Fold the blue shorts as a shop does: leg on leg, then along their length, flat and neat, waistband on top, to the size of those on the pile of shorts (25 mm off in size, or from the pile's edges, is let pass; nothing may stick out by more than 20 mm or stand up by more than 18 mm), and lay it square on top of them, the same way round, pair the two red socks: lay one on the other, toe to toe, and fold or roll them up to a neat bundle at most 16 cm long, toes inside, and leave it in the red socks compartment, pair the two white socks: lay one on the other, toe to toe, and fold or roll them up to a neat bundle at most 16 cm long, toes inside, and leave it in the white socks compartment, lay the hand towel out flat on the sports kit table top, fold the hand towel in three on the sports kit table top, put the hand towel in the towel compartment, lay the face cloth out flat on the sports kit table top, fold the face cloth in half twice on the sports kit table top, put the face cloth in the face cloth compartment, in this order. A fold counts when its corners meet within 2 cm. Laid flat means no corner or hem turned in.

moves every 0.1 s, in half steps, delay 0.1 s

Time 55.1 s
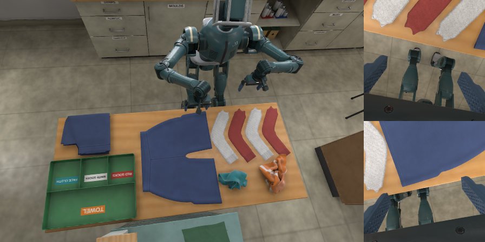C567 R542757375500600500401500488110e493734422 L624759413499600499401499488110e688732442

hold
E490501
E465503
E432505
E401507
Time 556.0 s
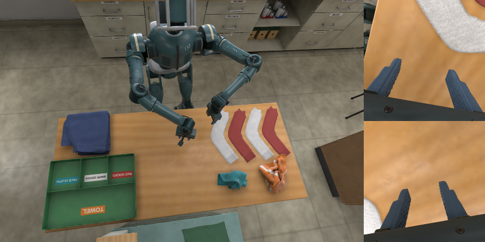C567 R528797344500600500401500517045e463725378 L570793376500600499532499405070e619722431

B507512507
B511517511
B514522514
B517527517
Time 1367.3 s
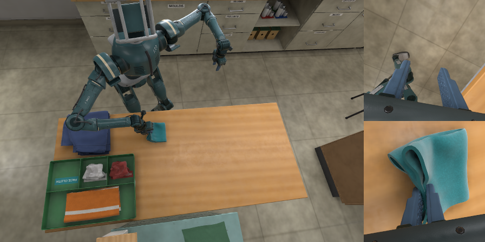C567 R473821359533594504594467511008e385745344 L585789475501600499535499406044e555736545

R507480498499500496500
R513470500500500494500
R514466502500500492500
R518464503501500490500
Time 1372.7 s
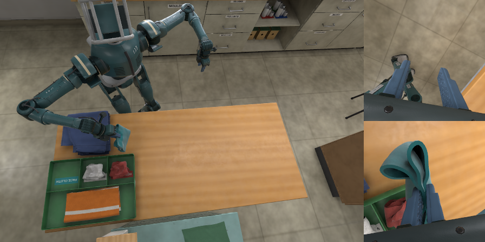C567 R433777336546588505588453511008e335734354 L558789471501600499535499406044e528736542

B475462499
B476463500
B477465500
B478466500
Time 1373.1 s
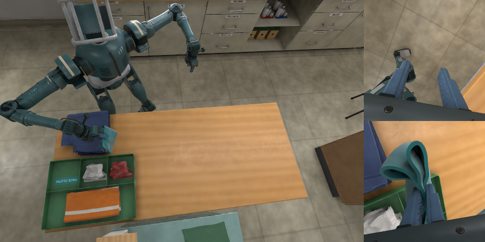C567 R411777333546588505588453511008e316734352 L536789469501600499535499406044e509736539

B480470499
B482473499
B484477500
B487481500
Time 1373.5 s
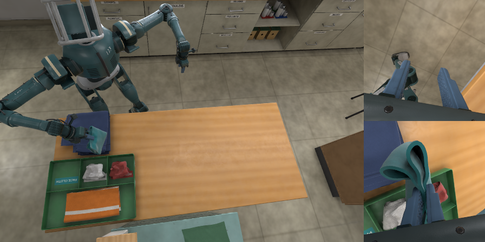C567 R396777332546588505588453510008e300734350 L521789467501600499535499406044e494736537

B491486500
B495491500
hold
hold
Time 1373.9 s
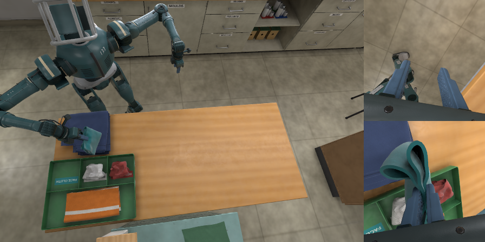C567 R389777331547588505588453510008e292734349 L515789466501600499535499406044e486736536

hold
hold
hold
hold
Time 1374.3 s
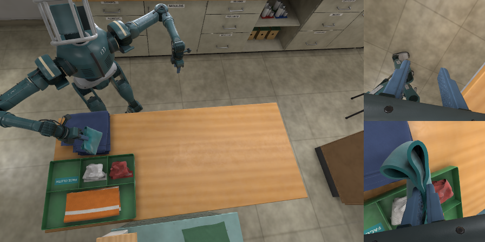C567 R390777331546588505588453510008e292734349 L515789466501600499535499406044e486736536

hold
E498499
E482494
E454484
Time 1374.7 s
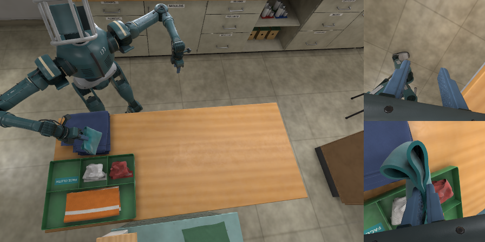C567 R390777331546588505588453511008e292734349 L515789466501600499535499406044e486736536

E426474
E412469
E421472
E448482
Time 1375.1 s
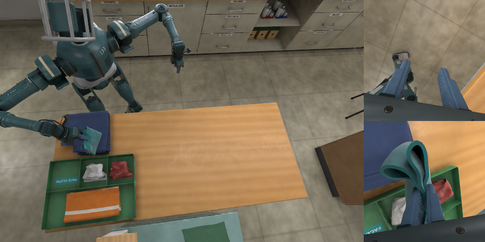C567 R390777331546588505588453511008e292734349 L515789466501600499535499406044e486736536

hold
hold
hold
hold
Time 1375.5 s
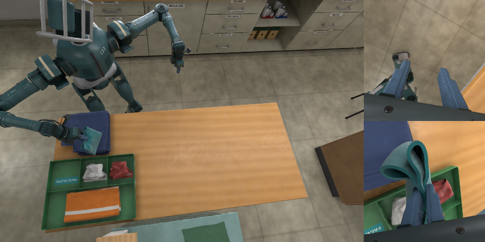C567 R390777331546588505588453511008e292734349 L515789466501600499535499406044e486736536

hold
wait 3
R493498491
R485498480
R478498473
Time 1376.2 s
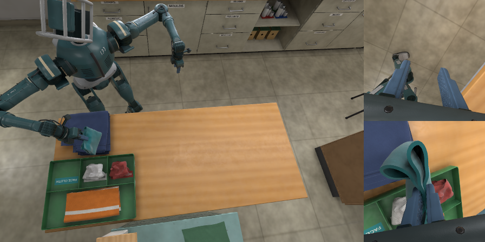C567 R389777330546588505588453511008e292734350 L515789466501600499535499406044e486736536

R475500467
R473502466
R470504464
R470504464
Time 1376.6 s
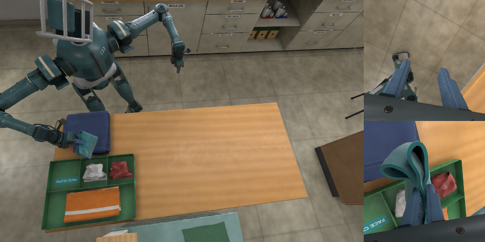C567 R384777324546588505588453511008e290734351 L515789466501600499535499406044e486736536

R472502464
R472502464
R472502462
R470502462
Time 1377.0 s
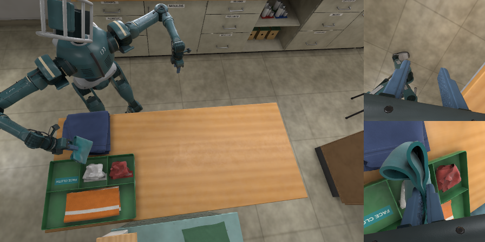C567 R378778316547588505588453511008e288734353 L515789466501600499535499406044e486736536

R470500462
R472498464
R474498463
R472502464
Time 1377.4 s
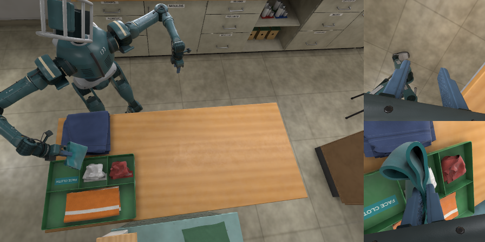C567 R372778308547588505588453510008e288734353 L515789466501600499535499406044e486736536

R470508462
R470512462
R470516462
R472520464
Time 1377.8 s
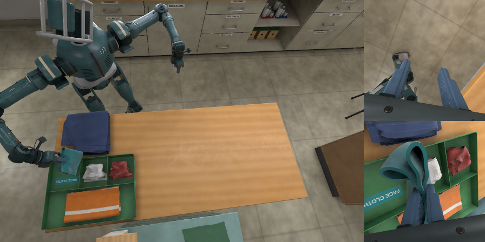C567 R365779300547588505588453511008e289734353 L515789466501600499535499406044e486736536

R475522467
R482524474
R487528480
R489532483
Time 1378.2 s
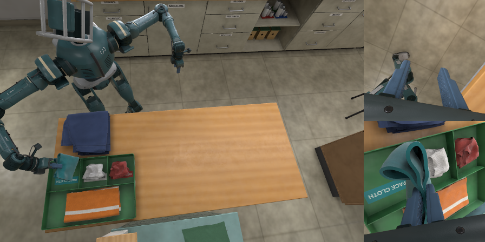C567 R360784293547588505588453510008e290734351 L515789466501600499535499406044e486736536

R492532485
R495530491
R497522496
R498514498
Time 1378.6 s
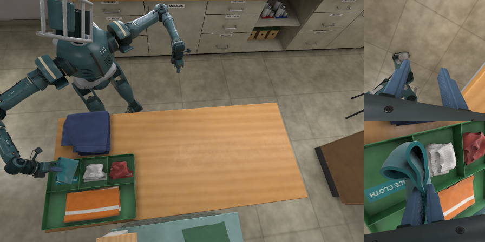C567 R358791290547588505588453511008e291735350 L515789466501600499535499406044e486736536

hold
R500500500
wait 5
R500500500
R500506500
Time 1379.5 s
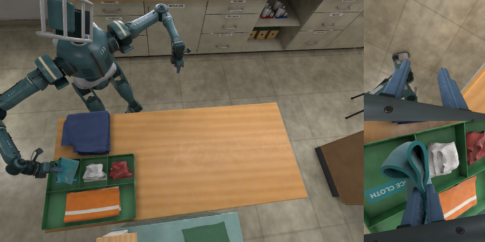C567 R358792290546588505588453511008e291735350 L515789466501600499535499406044e486736536

R498512500500498500500
R498520500
R496524501
R494524501
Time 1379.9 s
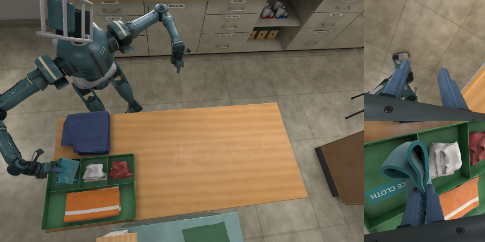C567 R358795290546589505588454511008e292736350 L515789466501600499535499406044e486736536

R492522499
R490522499
R488524498
R488522498
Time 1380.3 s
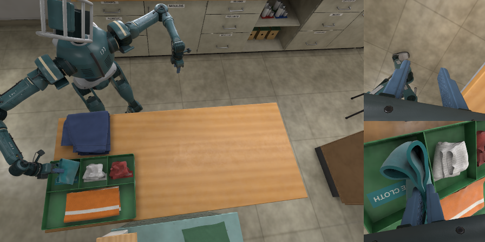C567 R356800290546589505588454511008e292736350 L515789466501600499535499406044e486736536

R488522498
R486522498
R486524498
R486522498500500500500
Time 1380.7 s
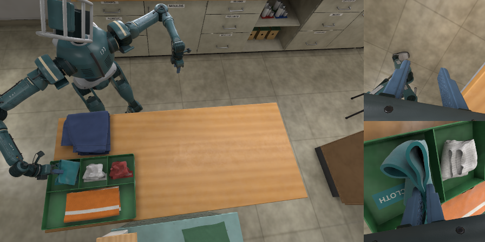C567 R353805289546589505588454511008e291737350 L515789466501600499535499406044e486736536

R484522498
R482520499
R480520499500500502500
R480520499
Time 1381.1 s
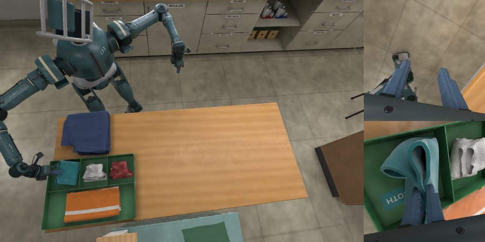C567 R349810289546589505588454511008e291737350 L515789466501600499535499406044e486736536

R484520498
R484520498498500500500
R484520498498500502500
R484520498
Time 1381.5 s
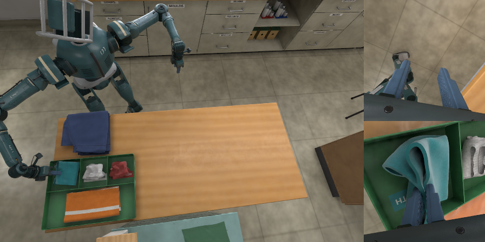C567 R346814289545589505589455512008e291738350 L515789466501600499535499406044e486736536

R486520498
R486520498
R486518498500500502500
R490514498
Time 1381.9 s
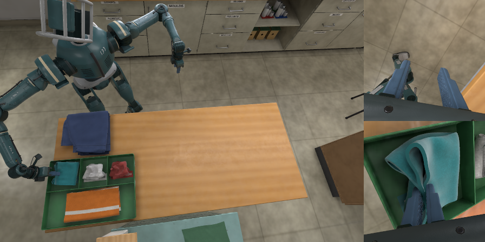C567 R342819288544590505589456512008e292738350 L515789466501600499535499406044e486736536

R494510499
R498506498
hold
hold
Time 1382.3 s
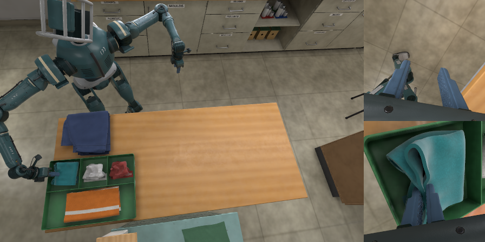C567 R341820288543590505589457511008e292739349 L515789466501600499535499406044e486736536

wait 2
R500500500500498498500
R502498500499498496500
R502498500501496492500
R504496497502494488500
